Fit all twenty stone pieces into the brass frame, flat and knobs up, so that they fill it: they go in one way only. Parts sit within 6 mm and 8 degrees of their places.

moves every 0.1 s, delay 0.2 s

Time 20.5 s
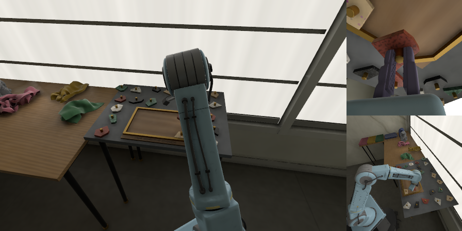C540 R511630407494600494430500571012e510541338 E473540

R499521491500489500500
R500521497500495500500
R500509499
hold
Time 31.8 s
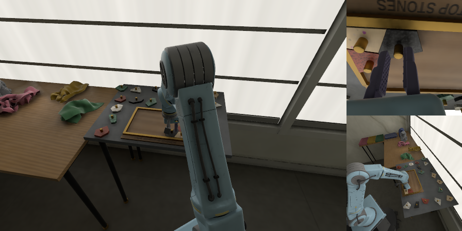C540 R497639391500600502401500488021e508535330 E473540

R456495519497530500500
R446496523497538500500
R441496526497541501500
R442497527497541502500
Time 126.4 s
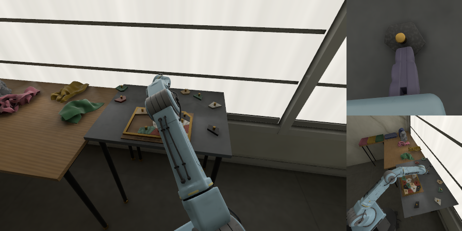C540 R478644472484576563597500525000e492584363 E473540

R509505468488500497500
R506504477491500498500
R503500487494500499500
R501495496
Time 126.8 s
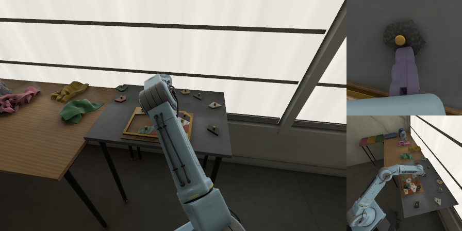C540 R482644458488587549597500525000e490573357 E473540

R500484499
R500477501499499499521
R501479506494496498500
R502487510490493497500
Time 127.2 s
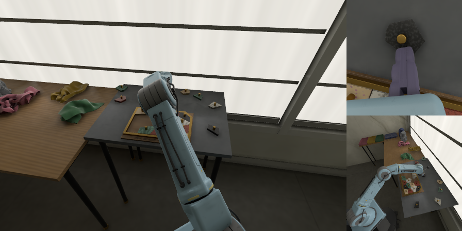C540 R482640456488588545597500525000e489570355 E473540

R503497510489493497500
R502503509491494497500
R502506508492495497500
R501504505495497498500
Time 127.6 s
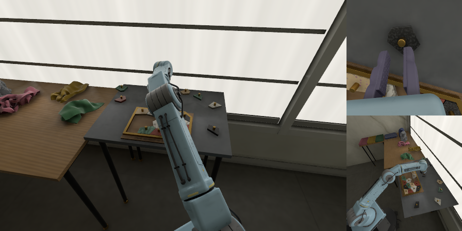C540 R483636460489595530594500535021e496581363 E473540

hold
hold
R499509500
R499517500
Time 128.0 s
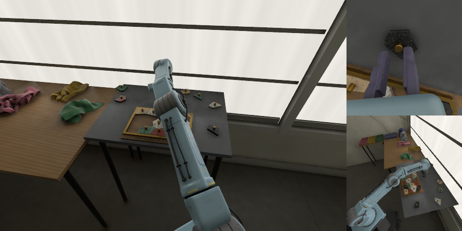C540 R484637461490596526593499537021e499588367 E473540

R499517500
R498512499
R498508499499500501500
R499504500499500501486
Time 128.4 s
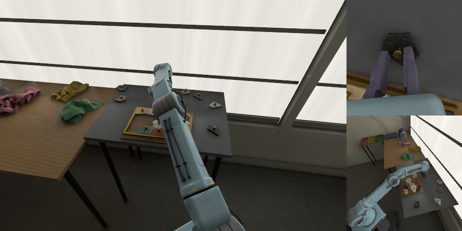C540 R483643461490596526593500537021e498589367 E473540

R501501500500500500500
hold
hold
hold
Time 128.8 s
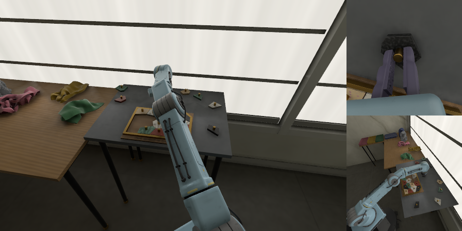C540 R483644461490596525593500537012e498590367 E473540

R500500500
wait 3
R500498500
R500495500
R500482500
R500471498
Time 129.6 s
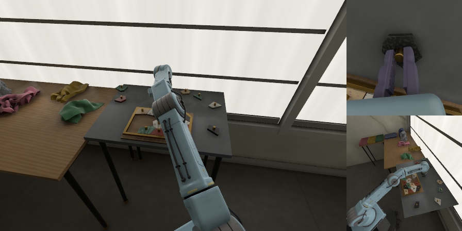C540 R483644461490596525593500537012e497590367 E473540

R501471490
R503479481
R504484475500501500500
R505490470
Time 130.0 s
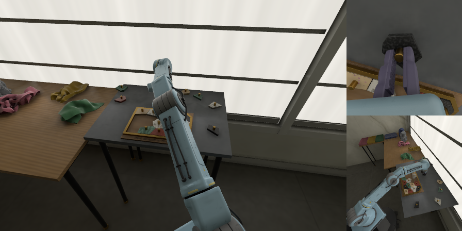C540 R483635459489596525593500538012e497584365 E473540

R505495465500501500500
R505497463
R505498458499502499500
R506500451e497461465
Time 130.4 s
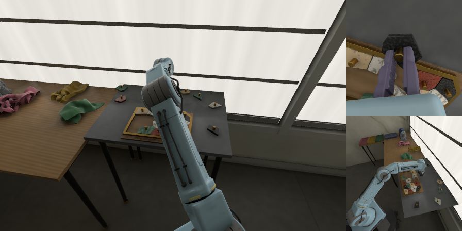C540 R485630447489596526593500537012e492565353 E473540

R506501451500502500500
R506502459500502500500
R504510471
R502521484499501500500
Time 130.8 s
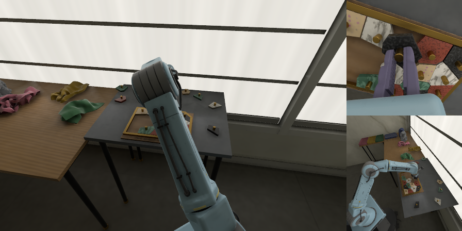C540 R487630427490596526594500534012e491549338 E473540

R501523494
R500513499
hold
hold
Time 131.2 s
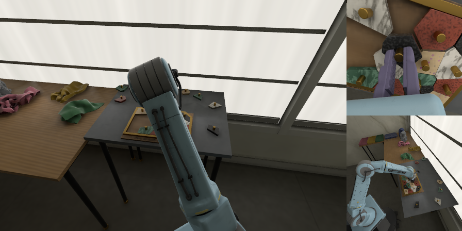C540 R489637418491596526594500533012e490546335 E473540

hold
hold
R501501501500499500500
R502503502500498500500
R502505501
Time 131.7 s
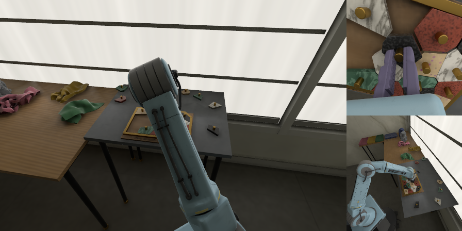C540 R489638418491596526594500533012e490546335 E473540

R501505500
R499505500
R500505500
R500504500
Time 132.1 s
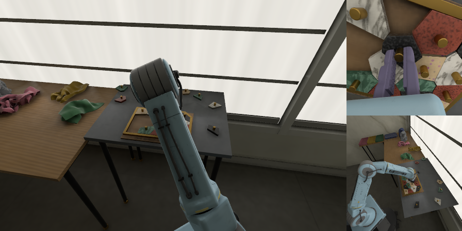C540 R489640419491596525594500534012e491547337 E473540

R500503500
R500502500
R500502500
hold
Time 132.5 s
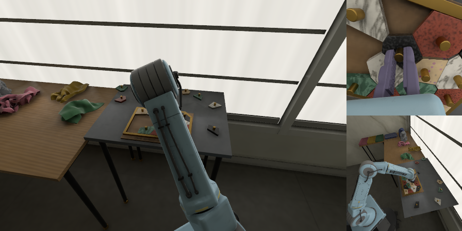C540 R489642419490596526594500535012e491548338 E473540

hold
R501500500500500500514
R500500500500500500509
R500500500
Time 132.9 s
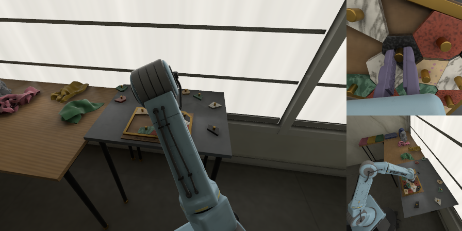C540 R489643419490596526594500535014e491548338 E473540

hold
hold
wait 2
R501492500
R503479501
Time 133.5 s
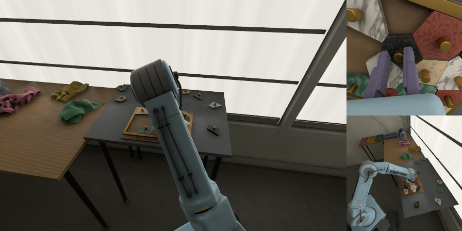C540 R489643419490596526594500535021e491548338 E473540

R509477507501502500500
R516487516501504500500
R526495527501506500500
R535496535503507501500
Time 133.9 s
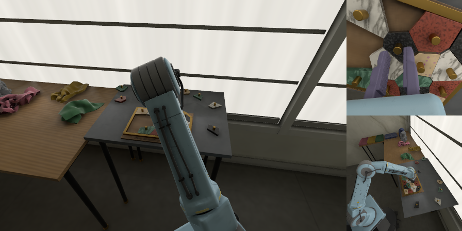C540 R491636420491596526594500533021e492546336 E473540

R540496539503508501500
R542497541503509501500
R541498541503509500500
R542498540504509500500
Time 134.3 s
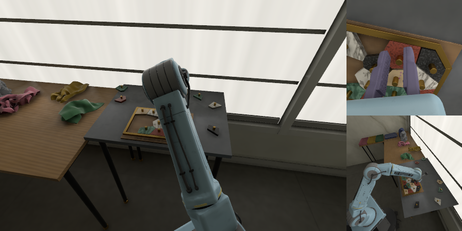C540 R505634434493595530597500523021e497552345 E473540

R541500540504509501500
R541502540504509501500
R541504540503509500500
R537504536503508500500
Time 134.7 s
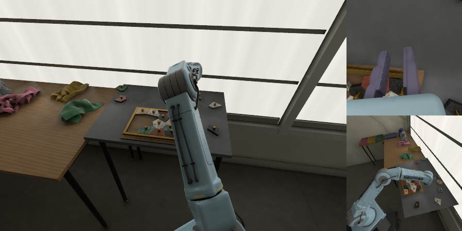C540 R523633452497594535600500510021e506564358 E473540

R533505533503507500500
R528507528503506500500
R522509522502505500500
R511505511
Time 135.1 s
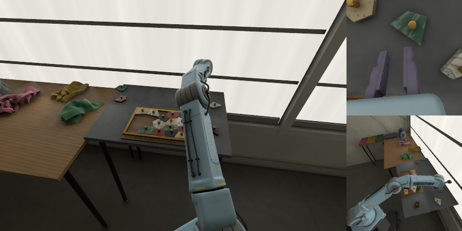C540 R540635468501592539600500497021e520581369 E473540

hold
hold
hold
R497509501501500499500
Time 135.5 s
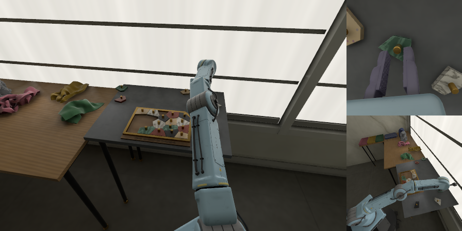C540 R545637474503592540600500493021e529592373 E473540

R495517501
R495518501
R498513500
R498507500
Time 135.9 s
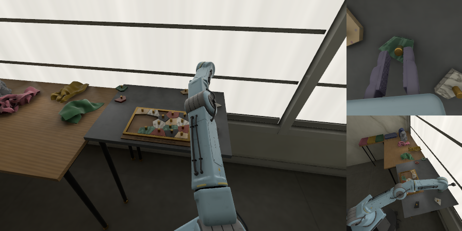C540 R544640474503591541600500493021e527592373 E473540

R498503500500500500487
hold
hold
hold
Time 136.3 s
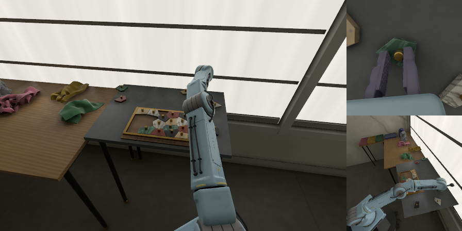C540 R543644474503591541600499493020e525593373 E473540

hold
hold
hold
hold
hold
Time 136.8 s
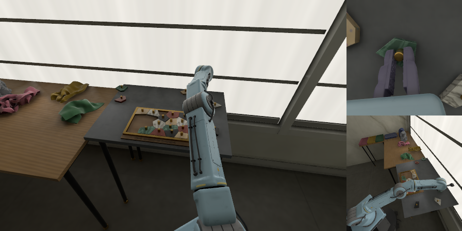C540 R543644474503591541600499493012e525593373 E473540

R500499500
R500496500
R500483500
R499470499500498500500
R494469495500488500500
R487476492500477500500
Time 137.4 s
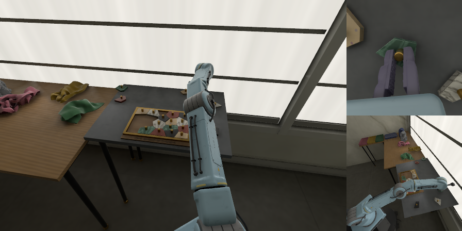C540 R543639474503591541600499493012e526592373 E473540

R482484488500467500500
R479493486500461501500
R476497484500457501500
R475497482500454500500
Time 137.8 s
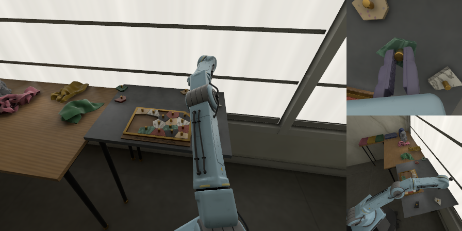C540 R537630470488591539595499532012e527583370 E473540

R473497480499453500500
R473497479499452500500
R473498475499452500500
R473499470499452500500
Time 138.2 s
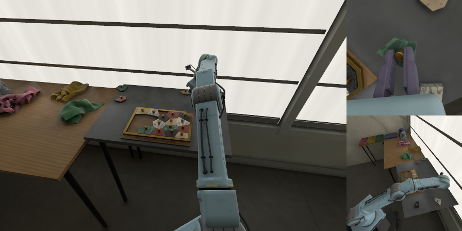C540 R526629462466591523553499585012e531581369 E473540

R473499467499453500500
R473500467499452500500
R476501469499454500500
R477502470499455500500
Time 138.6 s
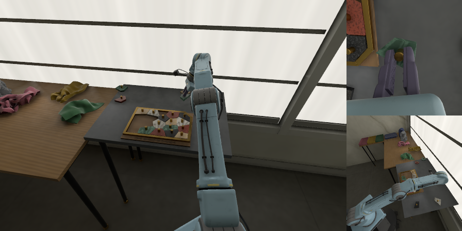C540 R514628449460591494483499599012e530584371 E473540

R477502472499455500500
R477502475499455500500
R478504478500455499500
R478504480500455499500
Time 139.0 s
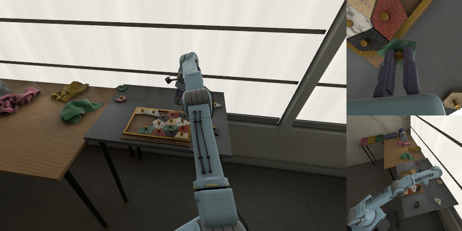C540 R505628437472591470425499566012e523586371 E473540

R478503484500456499500
R477504488499455500500
R476504491499453500500
R478504495500459500500
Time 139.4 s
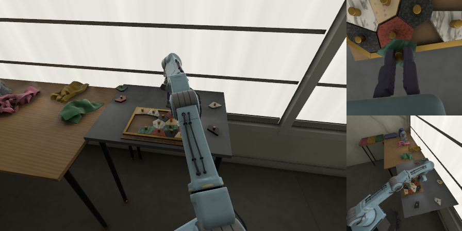C540 R495630429498591459400499504012e511587370 E473540

R481503497500467500500
R488510499500479500500
R493523499500489500500
R498520499501496500500
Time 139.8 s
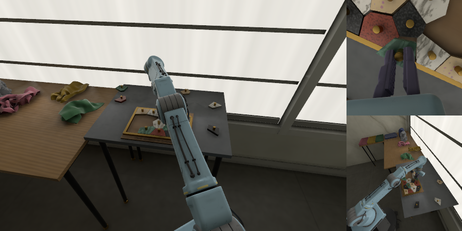C540 R486632427520591464413499451012e500590368 E473540

R499508500
hold
hold
hold
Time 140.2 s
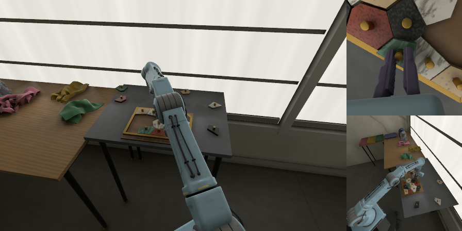C540 R485638427522591466416500445012e498588367 E473540

R502500500503500501500
R503501501507500504500
R503500500510501506500
R501502500507501505500
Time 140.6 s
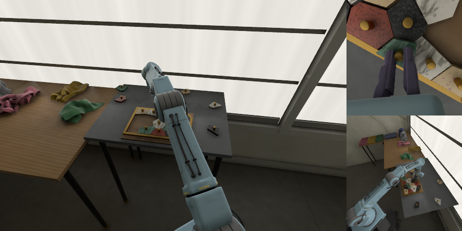C540 R486639427521593468417500445012e498585366 E473540

R500504500503500502500
R500506501
R500504500
R500504500
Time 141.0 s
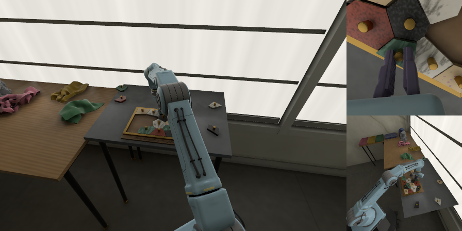C540 R486640427516596476416500446012e502575363 E473540

R500503500
R500503500
R500503500
hold
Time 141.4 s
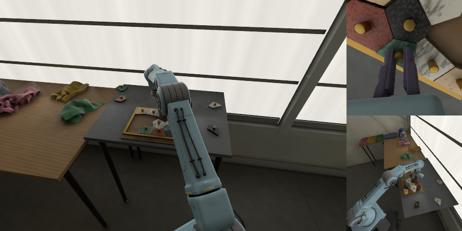C540 R486642427516596476416500446012e501575363 E473540

hold
R501503500499500499500
R501504500498500499514
R500504500498500499509
R500503500
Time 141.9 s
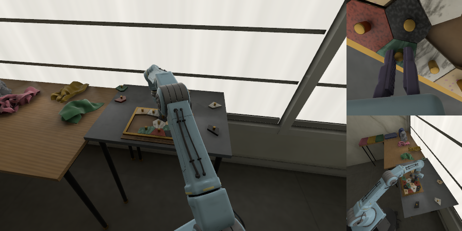C540 R486642427517595475416500446012e501576363 E473540

hold
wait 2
R500498500
R499487500
R496476500500499500500
